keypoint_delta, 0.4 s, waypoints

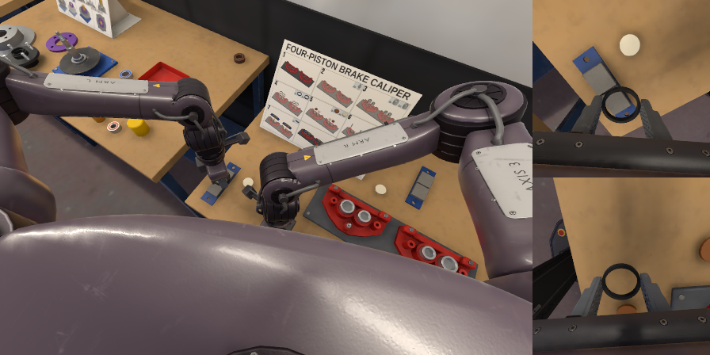R 28 637 142, 0 100 0, 54 0 84, 50. L -133 600 287, 1 100 0, 33 0 -94, 50. Base. Camera 697, 0 90 43, 100 0 0

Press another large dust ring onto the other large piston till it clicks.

R661474466503499506495499493 L501500500496500508502500492 B500500500
